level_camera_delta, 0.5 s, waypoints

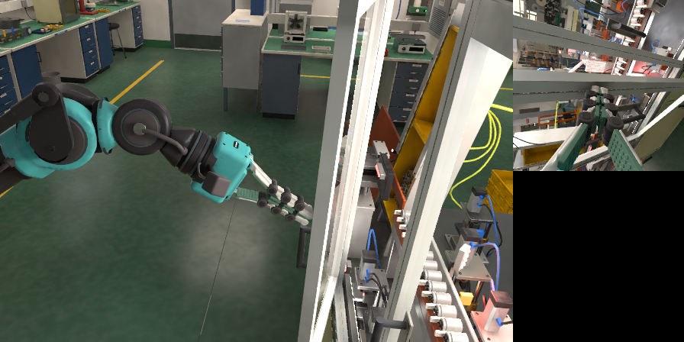R 78 348 512, 87 50 -2, -50 87 2, 0. Camera 1812, 2 48 88, 100 -4 0

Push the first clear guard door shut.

R569500479500500500500
